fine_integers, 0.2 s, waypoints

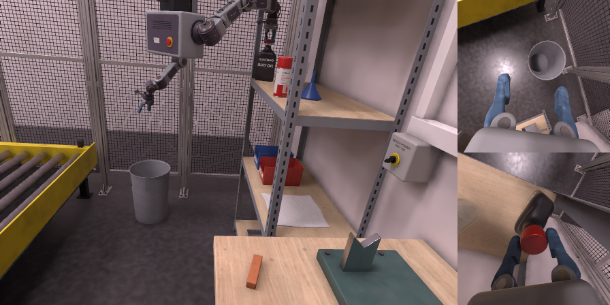R 517 -245 1466, 0 0 -100, 15 99 0, 38. L 9 334 970, -8 37 -93, 98 20 0, 72. Base. Camera -973 -1262 1468, 71 59 -39, 67 -74 8
51706,-24507,146581,2328,31293,2,3840,922,33436,97000,-17887,-21795,-3488,7200,0,0,0

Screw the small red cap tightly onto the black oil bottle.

51686,-24560,146880,2319,31150,705,3439,897,33439,97033,-17886,-21794,-3494,7200,-30,-6,-4
